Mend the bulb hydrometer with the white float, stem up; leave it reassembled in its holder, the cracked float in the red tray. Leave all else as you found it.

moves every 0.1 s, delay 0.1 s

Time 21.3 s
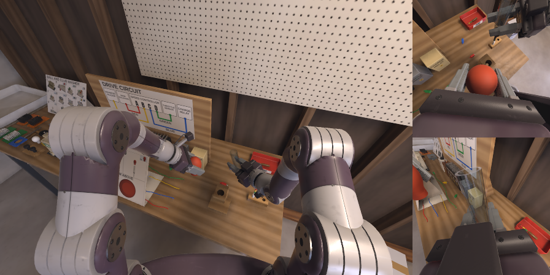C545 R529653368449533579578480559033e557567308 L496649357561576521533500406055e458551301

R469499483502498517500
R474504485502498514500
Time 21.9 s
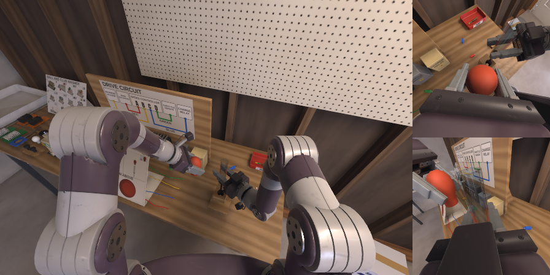C545 R515655361439514578579500562033e551580314 L496649357561576521533500406055e459551301

hold
hold
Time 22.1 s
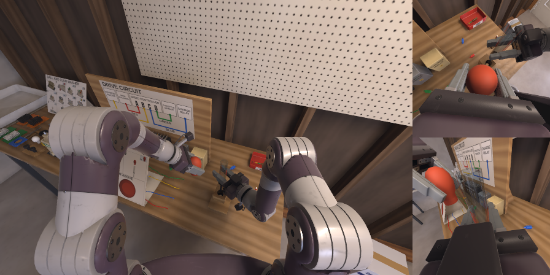C545 R515656361439514578579500562033e551580314 L496649357561576521533500406055e458551300

R500507499
R500516499
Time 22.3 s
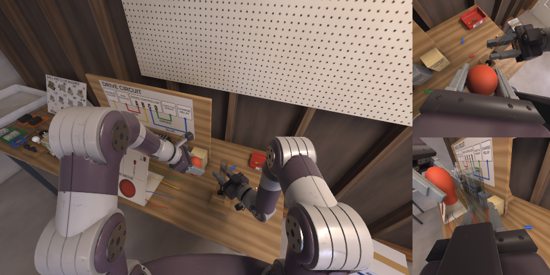C545 R515656361439514578579500562033e551580315 L496648357561576521533500406055e458551301

R500524499 L500500499
R500530498
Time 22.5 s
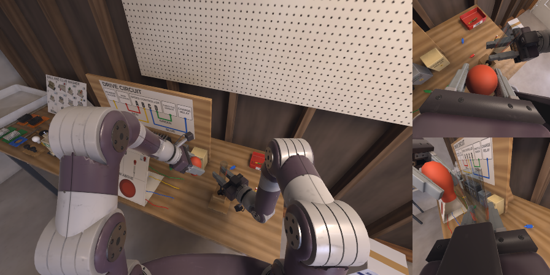C545 R515660361439514578579499562033e551584316 L496648357561576522533500406055e458551301

R500529498
R501528498
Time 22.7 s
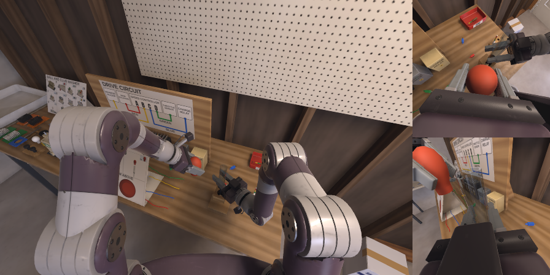C545 R515666361439514578578500562033e551591319 L496649357561576521533500406055e458551301

R500527498
R500526498
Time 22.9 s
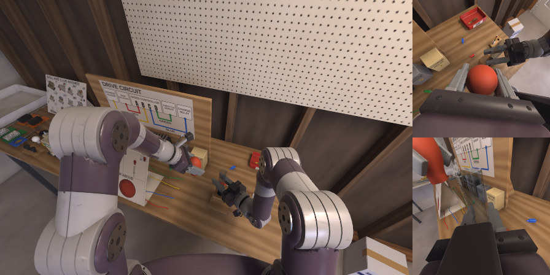C545 R515673361439514578578499562033e551597321 L496649357561576521533500406055e458551301

R500523498
R501520498
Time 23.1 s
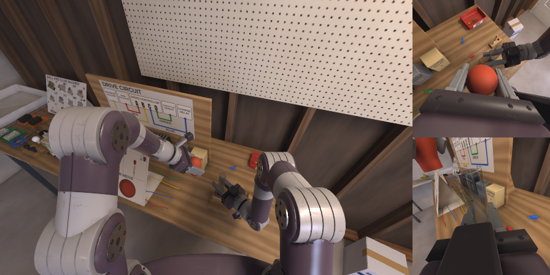C545 R515678361439514578578499562033e551603322 L496649357561576522533500406055e458551301

R500514498
R500509498499500500524
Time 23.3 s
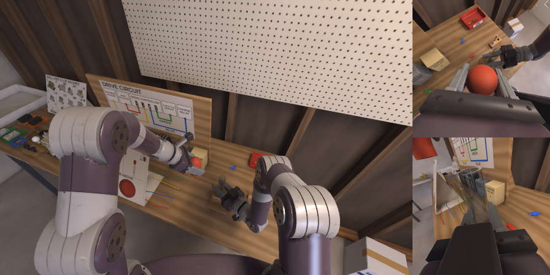C545 R515683361439514578578499562032e551608323 L496649357561576521533500406055e458551301

R500504498
R500501499
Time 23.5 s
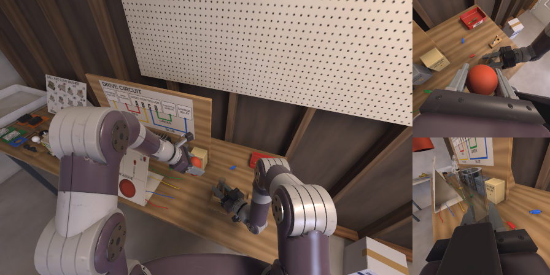C545 R515686361439514578578500562047e551610323 L496649357561576521533500406055e458551301

hold
hold
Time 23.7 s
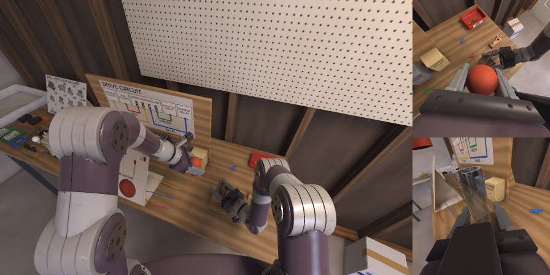C545 R515686361439514578578500562056e551610323 L496649357561576521533500406055e458551301

hold
R506496492
R513493483
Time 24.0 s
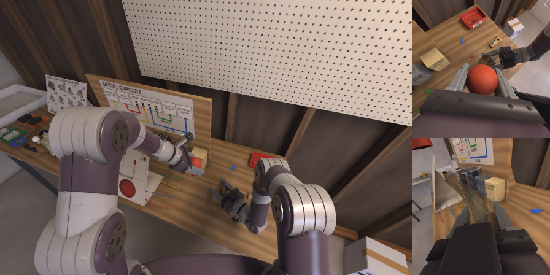C545 R515686360439514578578500562056e551610323 L496649357561576521533500406055e458551301

R521490473
R527487468500500500480
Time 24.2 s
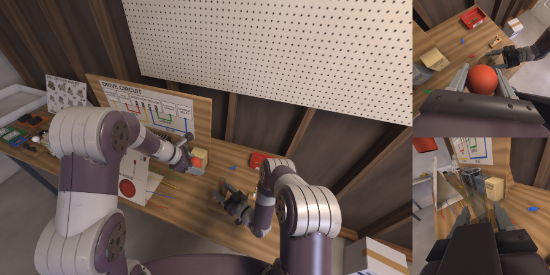C545 R519684356439515578579500562056e554609322 L496649357561576521533500406055e459551301

R532486472497501498500
R535488480493501495500
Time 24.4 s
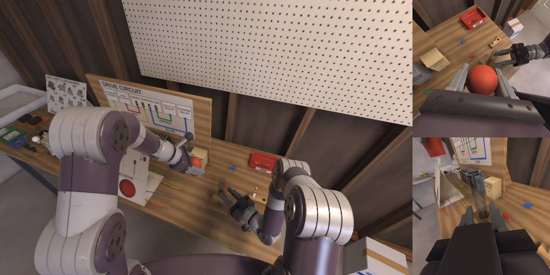C545 R524682350439515578579500562038e562608320 L496649357561576521533500406055e458551301

R535492494489501492500
R534494506486501490500
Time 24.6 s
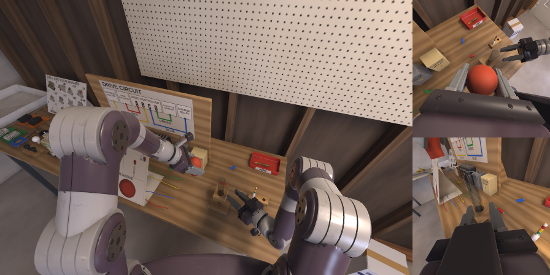C545 R533680346441524577580500560036e571602316 L496649357561576521533500406055e458551301

R533495513485501489500
R533496515484502489500
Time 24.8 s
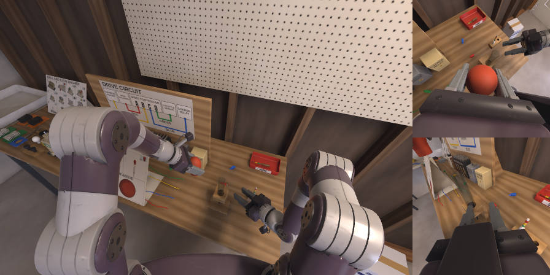C545 R540679348444537575580501560036e576592313 L496649357561576521533500406055e458551301

R533496514484502488500
R534496514484502488500
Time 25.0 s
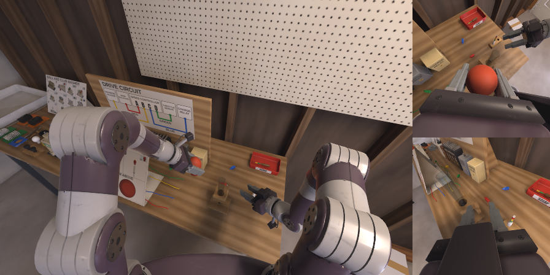C545 R547678351449549570581501558036e578583310 L496649357561576521533500406055e458551301

R534498515483502488500
R531502515484502488500
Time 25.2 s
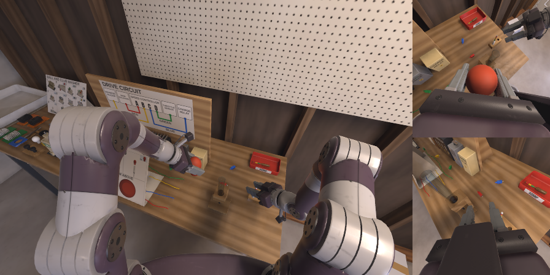C545 R555677354454561564582501557036e577576308 L496649357561576521533500406055e458551301

R524511516487502490500
R516519515490502492500
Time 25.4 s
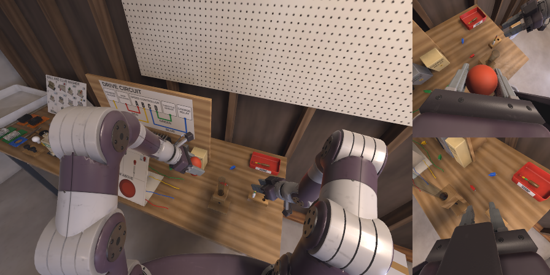C545 R561679358460572557583501556036e576571308 L496649357561576522533500406055e458551301

R508517510494502495500
R502510505
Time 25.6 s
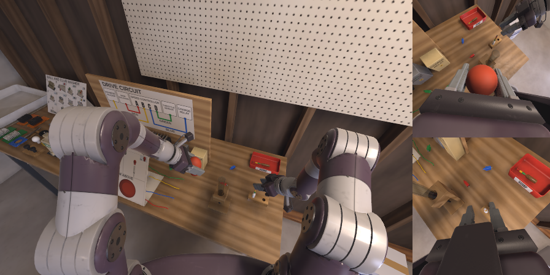C545 R564683361464577553583501555036e576573311 L496649357561576522533500406055e458551301

hold
R500500499500500499500
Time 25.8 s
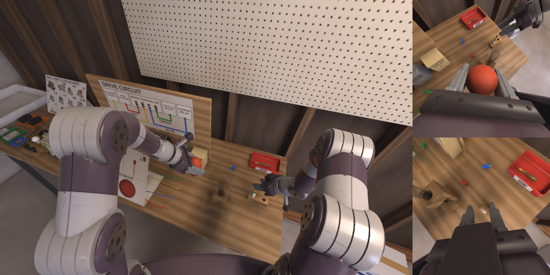C545 R564685361465578553584500555036e576574313 L496649357561576521533500406055e458551300

hold
hold
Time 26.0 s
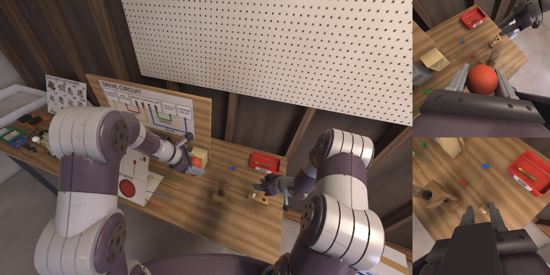C545 R564685361466578552584500555036e576575313 L496649357561576521533500406055e458551301

hold
R499502500
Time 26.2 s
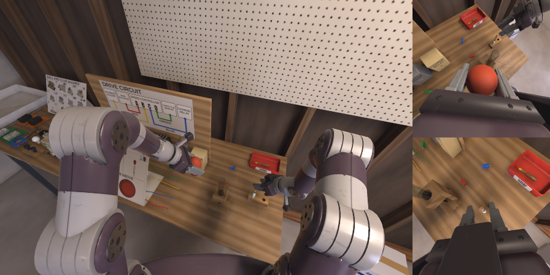C545 R564685361466578552584500555036e576575313 L496649357561576521533500406055e458551301

R498506501
R497510502
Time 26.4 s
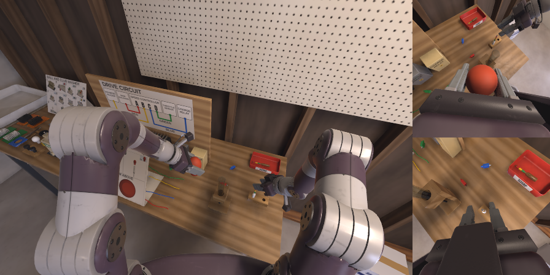C545 R564686362466578552584500555036e576575313 L496649357561576521533500406055e458551301

R497512503
R497513504
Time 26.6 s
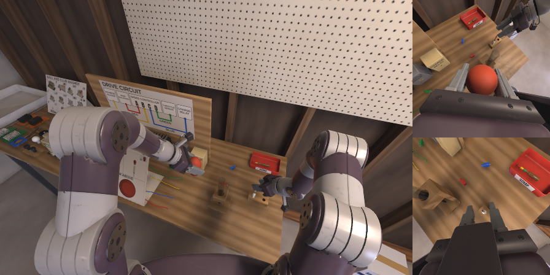C545 R563688362466578552584500555036e576577315 L496649357561576521533500406055e458551301

R497512503
R497510502
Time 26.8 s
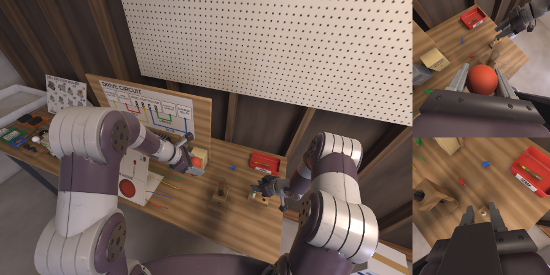C545 R563692364465578552584500555036e576580316 L496649357561576521533500406055e458551301

R498507501
R498503500
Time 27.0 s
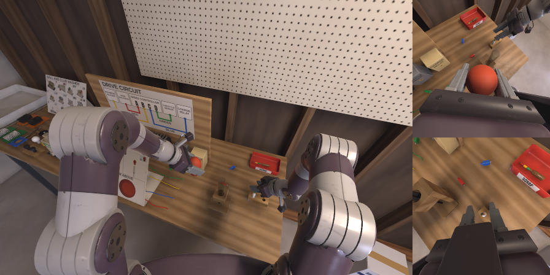C545 R562694364466578552584500555036e576582317 L496649357561576521533500406055e458551301

R499500500
hold
